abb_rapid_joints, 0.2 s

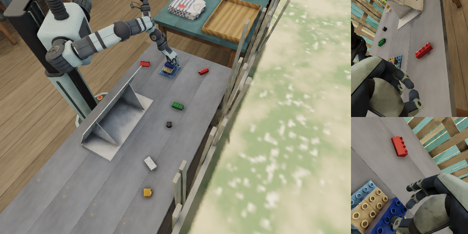R joints 106 -17 54 61 73 2 18, 583 12 70, 0 0 -100, 86 -50 0, 37, tips 13 19 104, 19 83 106, 5 55 104, -8 34 53. L joints 148 28 -15 111 -26 -40 -94, 422 261 128, -1 0 -100, -12 99 0, 0, tips 15 -31 90, 15 -48 92, 6 -36 62, -8 -34 55. Torso joints 631. Base. Camera 550 -919 945, 3 52 -86, 100 -5 1
T_ROB_R: MoveAbsJ [106.3,-16.5,53.9,60.6,72.7,2.3,17.6], vmax, fine, tool0;
T_ROB_R: g_MoveTo 37.2;
T_ROB_R: Set_thumb [13.2,18.9,103.8];
T_ROB_R: Set_index [19.5,82.8,106.2];
T_ROB_R: Set_middle [4.7,54.7,104.4];
T_ROB_R: Set_ring [-8.2,34.3,52.8];
T_ROB_L: MoveAbsJ [147.9,28.3,-14.6,111.1,-26.4,-39.8,-94.2], vmax, fine, tool0;
T_ROB_L: g_MoveTo 0.0;
T_ROB_L: Set_thumb [14.8,-30.8,90.4];
T_ROB_L: Set_index [15.3,-48.2,91.9];
T_ROB_L: Set_middle [5.7,-36.0,62.0];
T_ROB_L: Set_ring [-8.2,-33.5,55.3];
Set_torso [630.7];
Set_base [0.0,0.0,0.0];

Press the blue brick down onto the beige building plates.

T_ROB_R: MoveAbsJ [107.4,-16.5,54.4,60.9,73.2,1.8,17.5], vmax, fine, tool0;
T_ROB_R: g_MoveTo 33.8;
T_ROB_R: Set_thumb [12.9,22.3,103.3];
T_ROB_R: Set_index [19.5,81.7,106.6];
T_ROB_R: Set_middle [4.8,52.0,103.6];
T_ROB_R: Set_ring [-8.2,34.3,52.7];
T_ROB_L: MoveAbsJ [148.0,28.3,-14.7,111.2,-26.4,-39.7,-94.2], vmax, fine, tool0;
T_ROB_L: g_MoveTo 0.5;
T_ROB_L: Set_thumb [14.9,-30.9,90.4];
T_ROB_L: Set_middle [5.7,-36.1,61.3];
T_ROB_L: Set_ring [-8.2,-33.6,55.1];
